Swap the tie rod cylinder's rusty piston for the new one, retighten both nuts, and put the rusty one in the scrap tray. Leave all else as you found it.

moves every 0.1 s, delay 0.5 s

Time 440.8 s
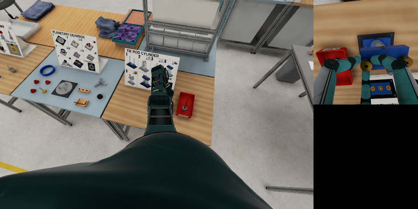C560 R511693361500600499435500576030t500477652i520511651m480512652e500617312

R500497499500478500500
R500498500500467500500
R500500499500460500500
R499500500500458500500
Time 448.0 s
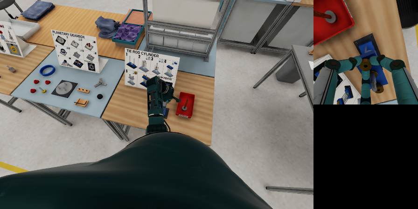C560 R511693361500600500407500464020t500482651i515509651m484509652e498637289

R501500500499555500500t500516492i480489488m522488487
R501499500499542500500i479488487m523487486
R501499499499520499500
R501499499500505500500
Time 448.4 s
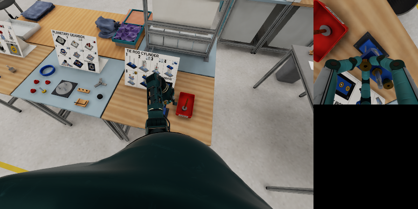C560 R511693361499600501401499516020t500482651i515509651m484509652e498629300

hold
hold
R501499499500500500500
hold
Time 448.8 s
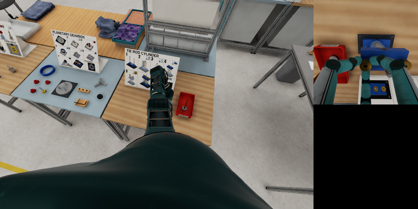C560 R511693361500600500434500575019t500482651i515509651m484509651e500617311

hold
Rt500508496i489494494m512493494
Rt500501500i499500500m501500500
Rt500499500i501500500m499500500
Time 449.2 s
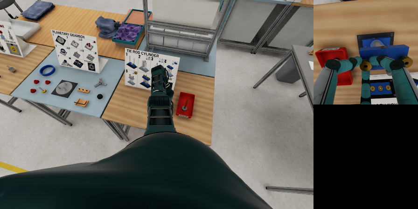C560 R511693361500600500435500576019t500482651i515509651m484509652e500617311

Rt500498500i501501500m499501500
Rt500498499i501501499m499501499
Rt500497499i502501499m499501499
Rt500492500i507504500m493504499
Rt500492501i508504501m493504500
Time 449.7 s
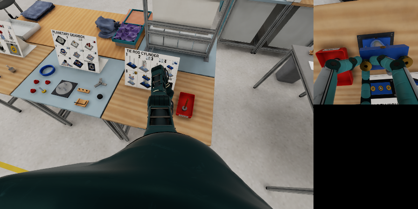C560 R511693361500600500436500576022t500482652i516509652m483510652e500617311

Ri506503501
Rt500497501m498501501
R500499501500495500500
R500498500500488500500
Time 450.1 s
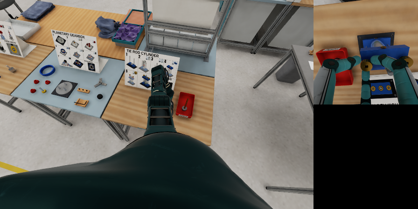C560 R511693361500600500435500576029t500477651i520511651m480512652e500617311

R499497500500478500500
R499498500500467500500
R500500500500460500500
R500501499500458500500
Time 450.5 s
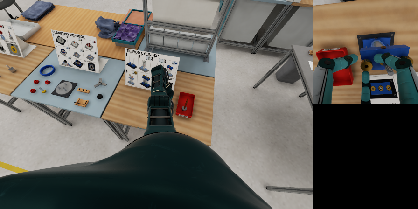C560 R511693361500600500433500574042t500471652i525514652m474515652e500617311

R500500499501458500500
R500500499501458500500
R500501500500463499500
R500502500500473499500
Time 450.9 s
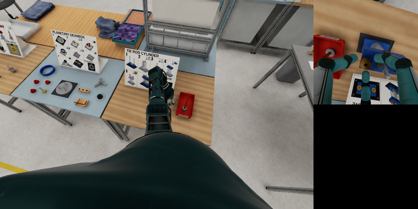C560 R511692361500600500407500538042t500471652i525514652m475515652e498626303

R500503500500484500500
R500502500500493500500
hold
hold
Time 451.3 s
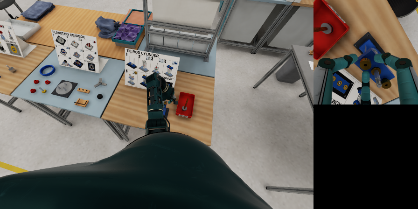C560 R511692361500600500401500484042t500471652i525514652m475515652e498634294

hold
Rt500505500i496498501m505497500
Rt500511500i492495501m510494500
Rt500512500i490494500m511494500
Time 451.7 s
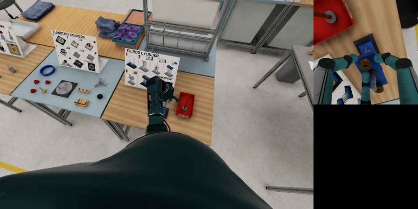C560 R511693361501600500407500463042t500471652i525514652m475515652e498637289

Rt500502500i497498499m503498499
Rt500507497i489494495m511494495
Rt500514492i482490489m519489488
Rt500519490i477487486m524486485
Rt500512494i485492492m516490491
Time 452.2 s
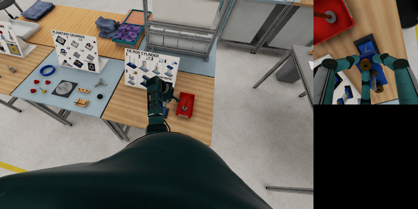C560 R511693361501600500407500464029t500478652i521512653m480511653e498637289

R501499499500512501500i486492493m515491492
R500500499500534501500t500511495
R500500500500549500500
R500500500500554499500t500512495i485491492m517490491
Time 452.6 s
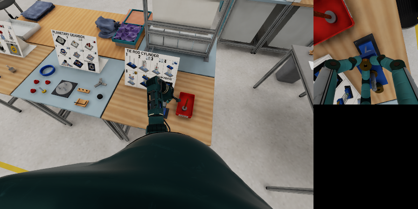C560 R511693361501600500407500464020t500482651i516509651m484509652e498637289

R500500500500555500500t500514493i483490490m519489489
R500500500499555500500t500516492i481489488m521487487
R501500500499542500500t500517491i480488487m522487486
R501499499499521500500m522487486
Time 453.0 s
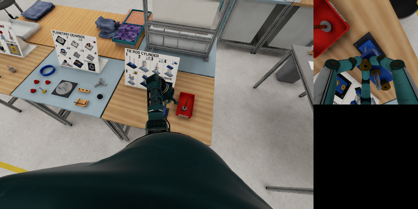C560 R511693361500600500400499506020t500482651i516509651m484509652e497632297

R501499499t500514493i483490490m519489489
R501499499500500500500t500515492i481489488m521487487
Rt500516492i480488488m522487486
Rm522487486
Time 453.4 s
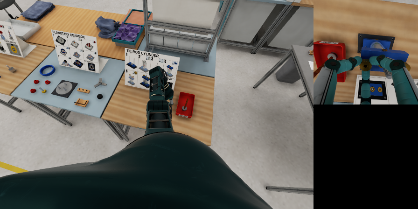C560 R511693361500600500431500573020t500482651i515509651m484509652e499618311

Rt500508496i489494494m512493494
Rt500499500i499500500m501500500
Ri501500500m499500500
Rt500498500i501501500m499501500
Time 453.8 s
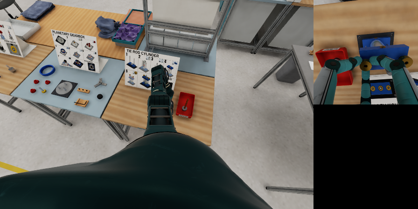C560 R511693361500600500435500576020t500482651i515509651m484509652e500616312

Rt500498500i501501500m499501500
Rt500497500i502501499m499501499
Rt500493501i507504500m493504500
Rt500493501i508504500
Ri506503501
Rt500497500
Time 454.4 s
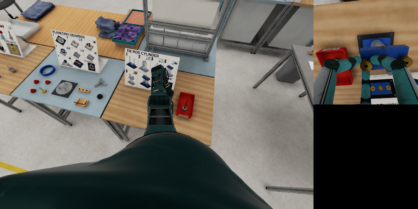C560 R511693361500600500435500576025t500480651i518510652m481511652e500617312

R500499501500496500500
R500498500500488500500t500499500
R499498500500478500500
R499499499500467500500
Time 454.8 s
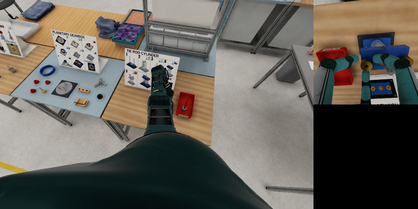C560 R511693361500600500435500576039t500473652i524514652m476514652e500617312

R500499499500460500500
R500500499500458500500
R500500500501458500500
R500500500501458500500
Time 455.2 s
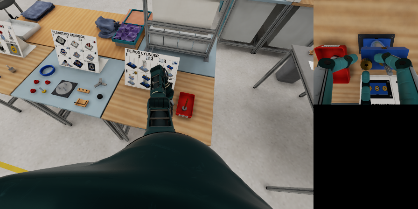C560 R511692361500600500422500563042t500471652i525515652m475515653e499621308

R501501499500463500500
R501503499500473499500
R500503500500484500500
R500502500500493500500
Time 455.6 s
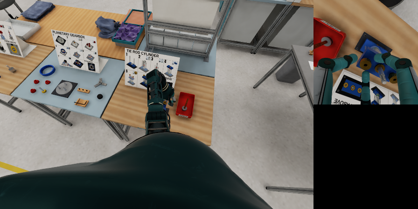C560 R511692361500600499401500515042t500471652i525515652m474515653e498629300

hold
hold
hold
Rt500505500i496498500m505497500
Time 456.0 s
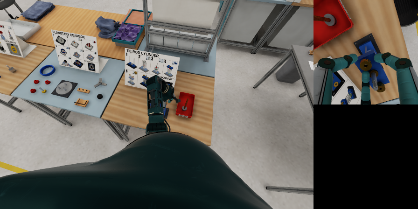C560 R511693361500600500406500467042t500471652i525515652m474515653e498636290

Rt500510500i491495500m510494500
Rt500511500i490494500m511494500
Rt500502500i498499500m502499499
Rt500504498i494497497m507496496
Rt500509495i488493493m514492492
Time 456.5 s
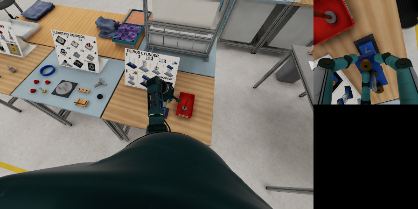C560 R512693361500600500407500464041t500472652i525514652m475514653e498637289

Rt500507497i491495496m511494495
Rt500506497i492495496m511494495
R500499499500512500500t500508496i490494494m513492493
R500500500500534500500t500510495i487493493m516491491
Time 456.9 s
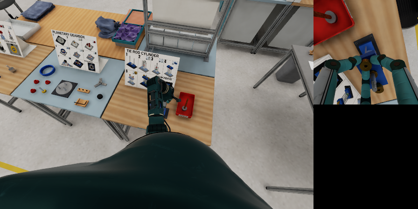C560 R512693361500600500407500464025t500480652i518510652m482511652e498637289

R500500500500550500500
R500499500500554500500t500511495m517490491
R500499500500554500500t500512494i485492491m519489489
R501499500500555500500t500514493i483490490m521488487
R501499500499543500500t500515493i482490489m522487487
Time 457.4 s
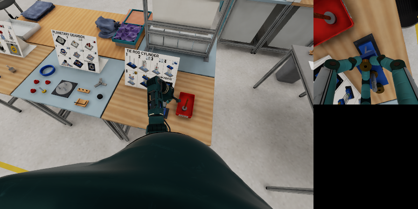C560 R511693361500600500403500477021t500481651i515509650m483510652e498634293

R501499500499521500500
hold
hold
hold
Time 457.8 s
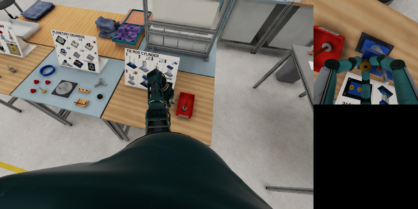C560 R511693361500600500416500554020t500482651i515509650m483510651e499621307

Rt500507496i490495495m511493494
Rt500499500i499500500m501500500
Ri501500500m499500500
Rt500499500i501501500m499501500
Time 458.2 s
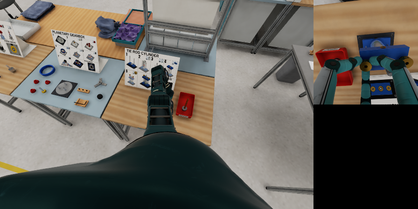C560 R511693361500600499435501576020t500482651i515509650m483510651e500616312

Rt500498500i501501500m499501500
Rt500497500i502501500m498501500
Rt500493501i507504500m494504500
R500500500t500493501i507504501
Rt500494501
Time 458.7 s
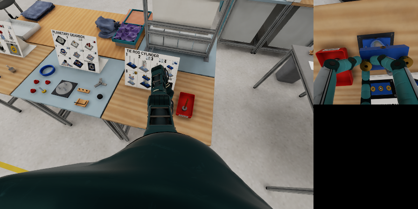C560 R511693361500600499435501576024t500481651i517510651m481511652e500616312

Rt500496501
R500499500500496500500
R500497501500488500500
R499497500500478500500
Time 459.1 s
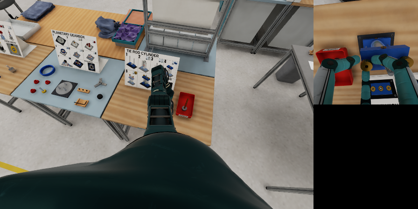C560 R511693361500600499435500576033t500476651i521512651m478513652e500616312

R499499500501467500500
R500500499501460500500
R500500499500458500500
R500500500500458499500
